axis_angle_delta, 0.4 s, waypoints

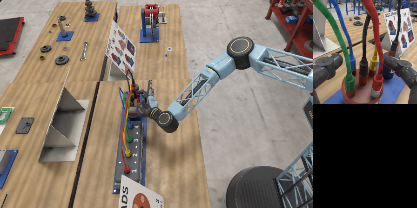R 925 -290 1019, 70 -70 -18, -71 -71 0, 72, tips 0 -51 171, 30 125 157, 0 44 175, -30 125 157. Camera 722 515 1928, 6 -64 -77, -100 -6 -3

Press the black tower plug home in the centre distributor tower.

position: -1.9 1.9 0.1; rotation: -0.11 -0.05 0.99 0.7; gripper: 6.8; thumb: 0.0 0.4 0.2; index: 0.0 0.1 -0.1; middle: 0.0 0.0 0.0; ring: 0.0 0.0 0.0
